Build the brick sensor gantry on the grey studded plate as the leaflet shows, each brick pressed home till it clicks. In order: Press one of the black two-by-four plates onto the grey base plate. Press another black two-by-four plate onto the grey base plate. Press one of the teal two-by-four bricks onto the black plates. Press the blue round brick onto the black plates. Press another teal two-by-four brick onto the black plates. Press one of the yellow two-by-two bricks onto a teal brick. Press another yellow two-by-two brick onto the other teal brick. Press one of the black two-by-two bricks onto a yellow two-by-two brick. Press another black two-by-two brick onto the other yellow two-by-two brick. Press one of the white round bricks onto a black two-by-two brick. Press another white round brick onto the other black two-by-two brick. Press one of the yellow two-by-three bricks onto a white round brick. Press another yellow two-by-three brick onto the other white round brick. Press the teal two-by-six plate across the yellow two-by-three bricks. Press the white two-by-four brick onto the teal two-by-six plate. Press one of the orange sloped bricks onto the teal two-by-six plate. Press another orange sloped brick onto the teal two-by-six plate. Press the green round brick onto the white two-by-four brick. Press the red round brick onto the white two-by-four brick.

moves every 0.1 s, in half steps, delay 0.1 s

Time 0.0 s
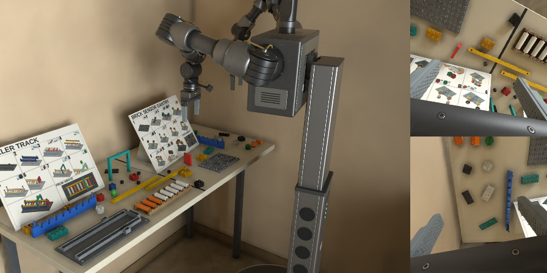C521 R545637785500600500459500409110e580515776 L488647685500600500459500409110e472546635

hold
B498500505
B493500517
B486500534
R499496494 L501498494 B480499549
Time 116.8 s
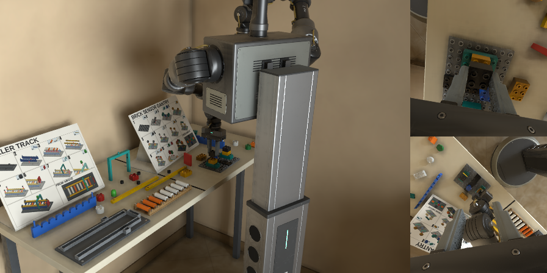C521 R545590707500600500538500407041e603508727 L514698700500600499416500555030e472602667

hold
hold
hold
L498506498
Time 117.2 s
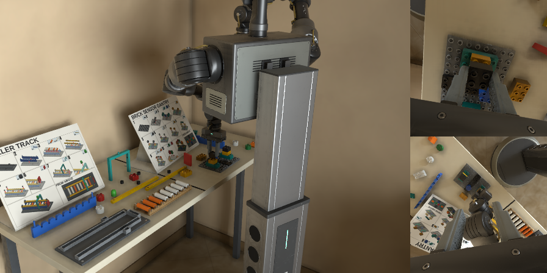C521 R544590707500600500538500407041e603508727 L514699700500600500416500554030e472602666

L498512498
L498514498
L498512498
L498514498
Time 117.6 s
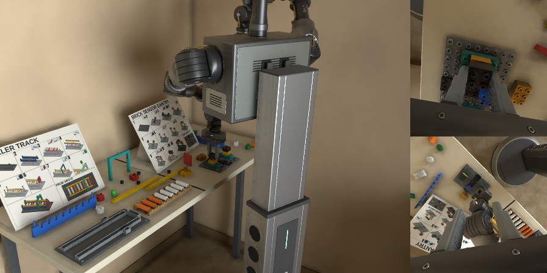C521 R544590707500600500538500407041e603508727 L514701700500600500416500554030e472603666

L500518500
L500520500498500500500
L500520500
hold
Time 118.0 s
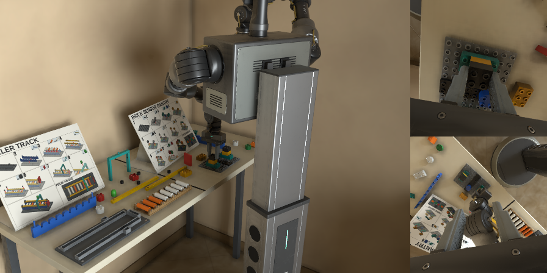C521 R545590707500600500538500407041e603508727 L514702700500600500416500554030e473604666

hold
L500510500
L500504500
L500502500
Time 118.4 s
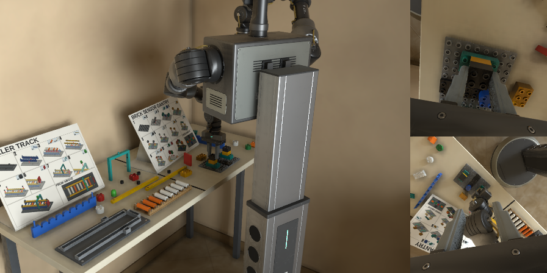C521 R544590707500600500538500407041e603508728 L514702700500600500416500554030e473604666

hold
hold
L500500500500500500500
hold
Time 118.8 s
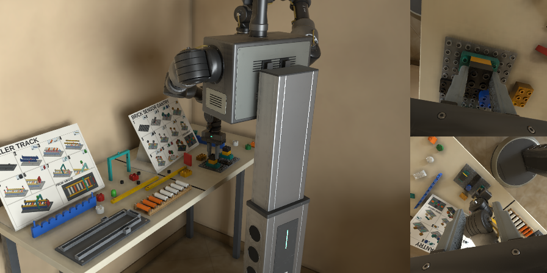C521 R544590707500600500538500407041e603508727 L514702700500600500416500554030e473604666

hold
hold
L500500500500500500516
hold
hold
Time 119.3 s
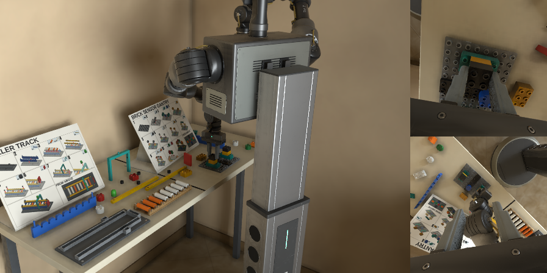C521 R544590707500600500538500407041e603508727 L514702700500600500416500554043e473604666

hold
L500498498
L495480493
L486456487
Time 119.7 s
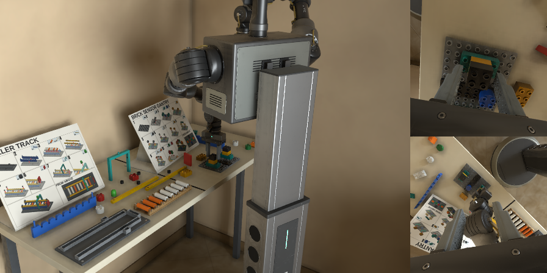C521 R544590707500600500538500407041e603508727 L514701699500600500416500554046e472604666

L464450468500502500500
L440460443498504500500
L423474425498506500500e401468476
L415482417500506500500e396462469
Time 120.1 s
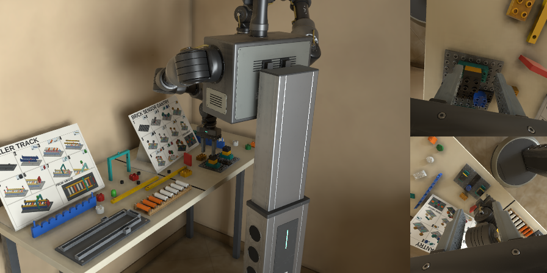C521 R545590707500600500538500407041e603508727 L506693692500600500417500556046e462600664

L413486415500508500500
L414490413498508500500
L414494413498510500500
L414498413498510500500
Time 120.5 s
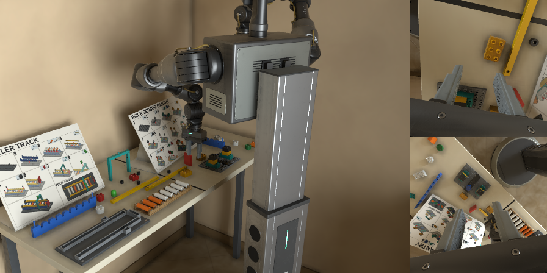C521 R544590707500600500538500407041e603508727 L489691675500600500420500560046e442595656

L414502413500510500500e413490427
L414504413500510500500e415494417
L416504413500510500500e419502406
L418508412498510500500e423504398
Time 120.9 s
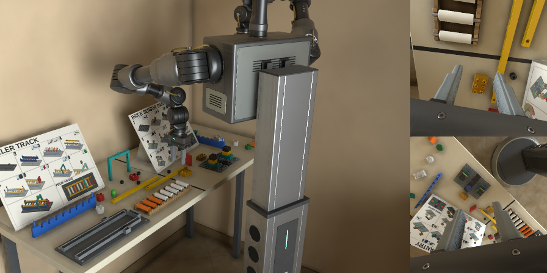C521 R544590707500600500538500407041e603508727 L473691658500600500425500566046e424594641

L418510414498510500500
L416512413500510500500
L416512413500510500500
L415514415500510500500
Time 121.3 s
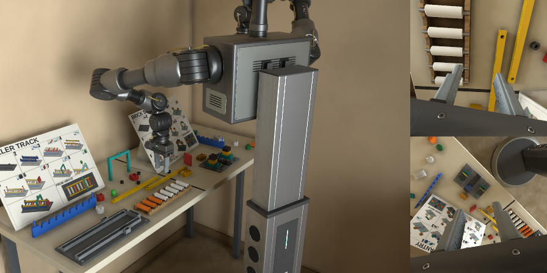C521 R544590707500600500538500407041e603508727 L454693639500600500430500571046e407594614

L415516417500510500500e460484377
L413516417500510500500
L413516419500510500500
L413516419500510500500
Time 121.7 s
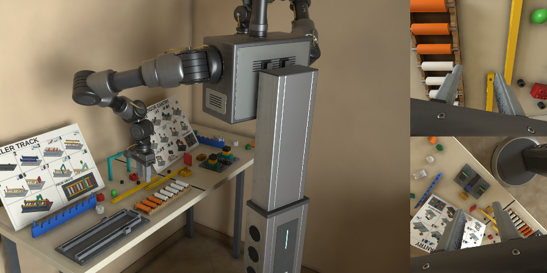C521 R544590707500600500538500407041e603508727 L437696623500600500435501576046e400590589

L410518420500510500500
L410518422500510500500e498476400
L407518424500508500500
L409518428502508502500
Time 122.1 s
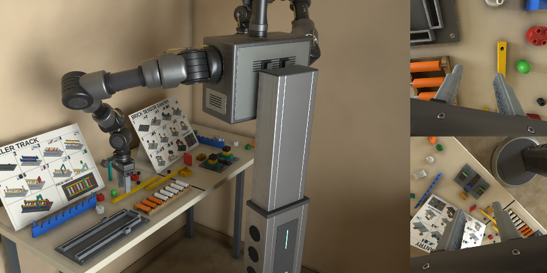C521 R544590707500600500538500407041e603508727 L422699609501600500440501580046e399587572

L414520431500508502500
L423522439500506500500
L444524456500504500500
L466526475
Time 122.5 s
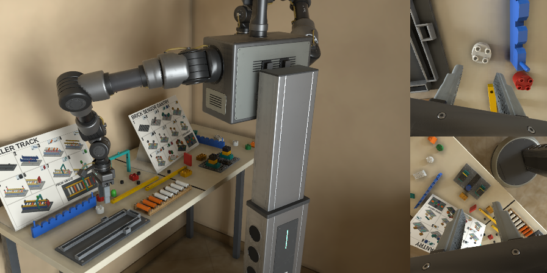C521 R544590707500600500538500407041e603508727 L406704596501600500443501582046e401585559

L486520491
hold
hold
hold
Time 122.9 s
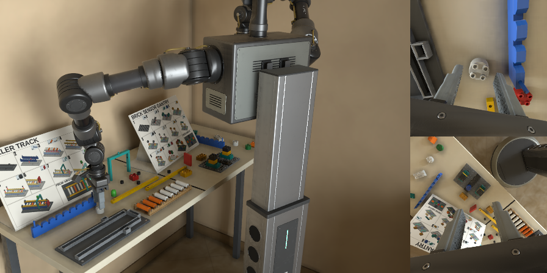C521 R544590707500600500538500407041e603508727 L403707594500600500444500583046e401586558

hold
L500516500
L500532502
L502536502
L500524502
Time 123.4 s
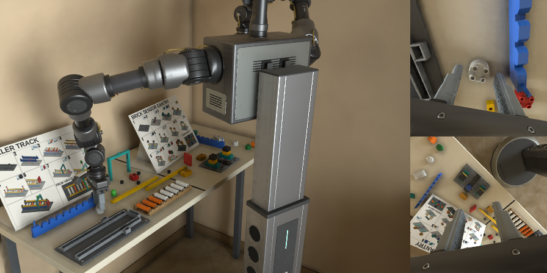C521 R544590707500600500538500407041e603508727 L403710594500600500444500583046e401588560

L500512500
hold
hold
hold
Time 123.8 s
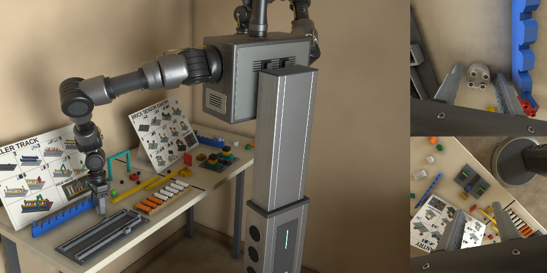C521 R544590707500600500538500407041e603508727 L403713594500600500444500583046e402590562

hold
L500500500500500500460
L500500500500500500460
L502500500500500500460
L502500500500500500466
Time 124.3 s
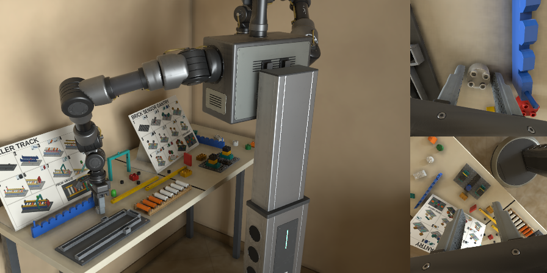C521 R544590707500600500538500407041e603508727 L403713594500600500444500583034e402590562

hold
hold
L504486503
L510462510
L529450528500498500500
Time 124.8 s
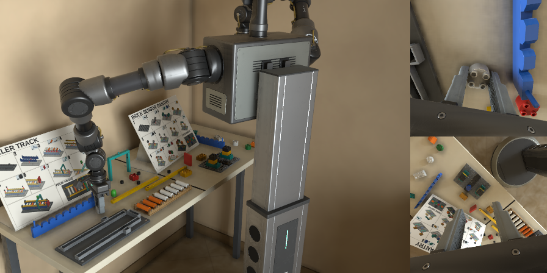C521 R544590707500600500538500407041e603508727 L403712595500600500444500583030e401589560

L555454550500496500500
L574464568500494500500
L582472578500494500500e491506565
L585476583500492500500
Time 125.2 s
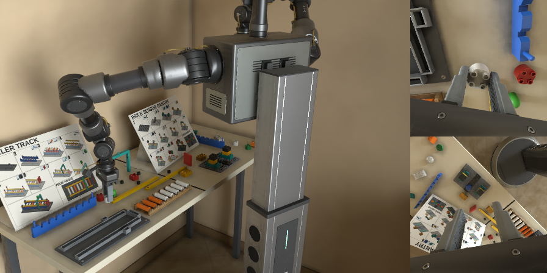C521 R544590707500600500538500407041e603508727 L414703605500600500441500581030e400588567

L586478581500492500500
L587480581500492500500
L589480582500492498500
L589482582500490498500e515518617
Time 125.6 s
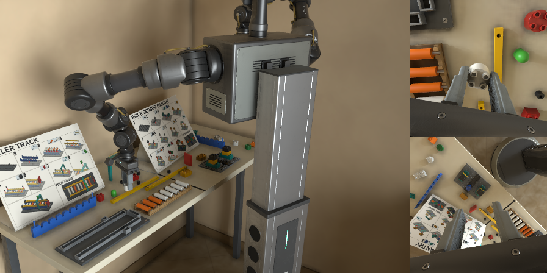C521 R544590707500600500538500407041e603508727 L429699619499600500437499578030e400591580

L587484581500490500500e521514625
L586484579498490500500
L587484581498490500500
L588486579498490500500
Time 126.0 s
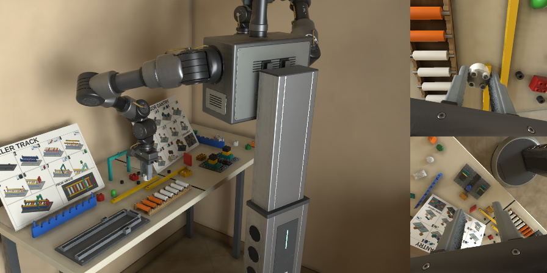C521 R544590707500600500538500407041e603508727 L448695637500600500432500573030e406595609

L588488579500490500500
L590488580500490500500e563510611
L589488582500490500500e570504608
L589490582500490500500e575504601
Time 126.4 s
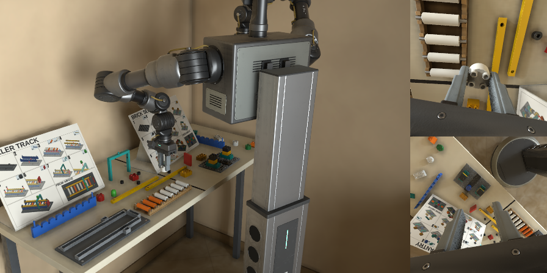C521 R544590707500600500538500407041e603508727 L463693651500600500427500569030e414597626

L587490581502490500500e577504591
L587492581502490500500e581504584
L586492581502492500500e586500579
L587494581500492500500e593482582
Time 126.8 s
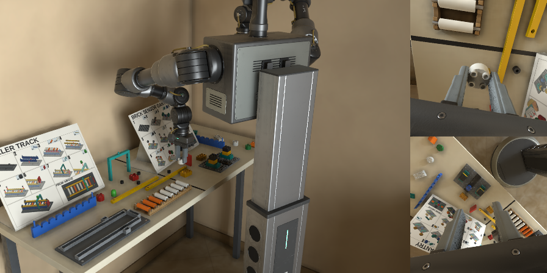C521 R544590707500600500538500407041e603508727 L482692669500600500422500563030e434598649

L587494583500492500500e595480575
L587498583500492500500e597488563
L587498581500492498500e596500550
L582500578502492498500e597502544
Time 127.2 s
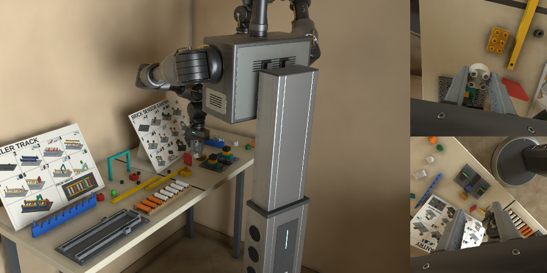C521 R544590707500600500538500407041e603508727 L497691683500600500419500559030e448595660

L575502571502494500500
L558508555502496500500
L538518534
L517520518
